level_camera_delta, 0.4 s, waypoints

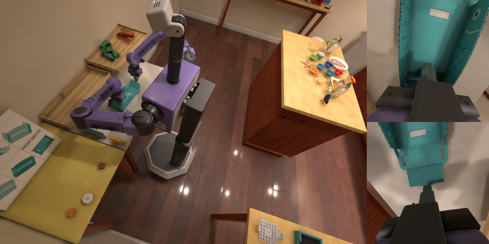R -240 1019 937, 0 100 1, -92 0 39, 0. L -333 1051 719, -1 100 0, 92 1 -39, 0. Base. Camera 1865, 11 86 49, 99 -13 0

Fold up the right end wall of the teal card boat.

R484461468499500500500 L500505500500500500501 B500500500
